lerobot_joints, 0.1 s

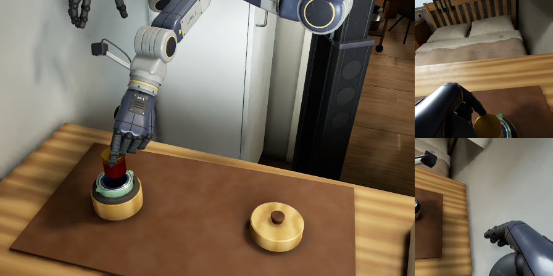R joints 4 77 -37 83 43 -101 24, 556 10 309, 2 7 -100, 90 44 5, 96, tips 15 -12 123, 21 106 124, 4 106 125, -13 107 122, -28 104 102. L joints -42 95 102 93 -95 -35 38, 583 325 142, 40 -8 -91, -19 -98 1, 26, tips 15 -18 124, 15 -73 125, 6 -45 62, -10 -43 56, -22 -42 51. Torso joints 584. Camera 583 1025 676, -22 -78 -59, -96 27 0
{"right_j1.pos": 4.2, "right_j2.pos": 76.9, "right_j3.pos": -36.9, "right_j4.pos": 82.8, "right_j5.pos": 42.5, "right_j6.pos": -101.2, "right_j7.pos": 24.0, "right_grip.pos": 100, "right_thumb_x.pos": 14.9, "right_thumb_y.pos": -11.9, "right_thumb_z.pos": 123.1, "right_index_x.pos": 21.1, "right_index_y.pos": 105.6, "right_index_z.pos": 124.2, "right_middle_x.pos": 3.9, "right_middle_y.pos": 106.2, "right_middle_z.pos": 125.3, "right_ring_x.pos": -12.6, "right_ring_y.pos": 106.7, "right_ring_z.pos": 121.6, "right_little_x.pos": -28.2, "right_little_y.pos": 104.4, "right_little_z.pos": 102.2, "left_j1.pos": -42.1, "left_j2.pos": 94.7, "left_j3.pos": 101.9, "left_j4.pos": 93.0, "left_j5.pos": -94.9, "left_j6.pos": -35.1, "left_j7.pos": 37.8, "left_grip.pos": 28, "left_thumb_x.pos": 15.0, "left_thumb_y.pos": -17.8, "left_thumb_z.pos": 124.4, "left_index_x.pos": 14.8, "left_index_y.pos": -73.1, "left_index_z.pos": 125.2, "left_middle_x.pos": 6.3, "left_middle_y.pos": -45.5, "left_middle_z.pos": 62.5, "left_ring_x.pos": -9.9, "left_ring_y.pos": -43.2, "left_ring_z.pos": 55.7, "left_little_x.pos": -21.9, "left_little_y.pos": -42.1, "left_little_z.pos": 50.9, "t1.pos": 583.6}

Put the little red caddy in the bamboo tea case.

{"right_j1.pos": 4.2, "right_j2.pos": 77.0, "right_j3.pos": -36.8, "right_j4.pos": 82.9, "right_j5.pos": 42.6, "right_j6.pos": -101.3, "right_j7.pos": 24.0, "right_grip.pos": 100, "right_thumb_x.pos": 14.9, "right_thumb_y.pos": -11.9, "right_thumb_z.pos": 123.1, "right_index_x.pos": 21.1, "right_index_y.pos": 105.6, "right_index_z.pos": 124.3, "right_middle_x.pos": 3.9, "right_middle_y.pos": 106.2, "right_middle_z.pos": 125.3, "right_ring_x.pos": -12.6, "right_ring_y.pos": 106.7, "right_ring_z.pos": 121.6, "right_little_x.pos": -28.2, "right_little_y.pos": 104.3, "right_little_z.pos": 102.2, "left_j1.pos": -40.2, "left_j2.pos": 94.1, "left_j3.pos": 102.5, "left_j4.pos": 91.9, "left_j5.pos": -93.3, "left_j6.pos": -34.4, "left_j7.pos": 36.2, "left_grip.pos": 12, "left_thumb_x.pos": 16.0, "left_thumb_y.pos": -32.3, "left_thumb_z.pos": 121.2, "left_index_x.pos": 16.2, "left_index_y.pos": -58.3, "left_index_z.pos": 122.2, "left_middle_x.pos": 6.3, "left_middle_y.pos": -45.5, "left_middle_z.pos": 62.4, "left_ring_x.pos": -10.0, "left_ring_y.pos": -43.4, "left_ring_z.pos": 55.4, "left_little_x.pos": -21.6, "left_little_y.pos": -42.2, "left_little_z.pos": 51.1, "t1.pos": 583.8}
